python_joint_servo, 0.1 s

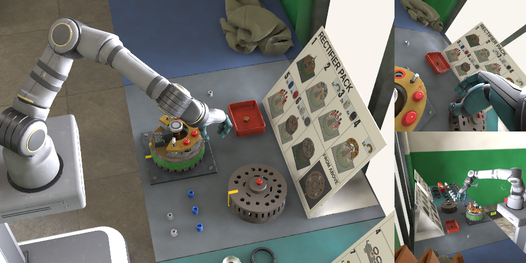R joints 134 -50 92 103 87 67 -75, 533 -74 141, -1 0 -100, 98 21 0, 26, tips 13 20 104, 20 59 105, 5 59 106. Torso joints 494. Base. Camera 315 -1001 1279, 12 64 -76, 98 -21 -2
arm.servo_j([2.340, -0.874, 1.609, 1.796, 1.520, 1.176, -1.316])
arm.gripper.move(0.026)
arm.move_thumb(0.013, 0.020, 0.104)
arm.move_index(0.020, 0.059, 0.105)
arm.move_middle(0.005, 0.059, 0.106)
torso.move(0.494)
base.move(0.000, 0.000, 0.000)

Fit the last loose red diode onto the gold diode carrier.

arm.servo_j([2.461, -0.914, 1.658, 1.694, 1.531, 1.159, -1.237])
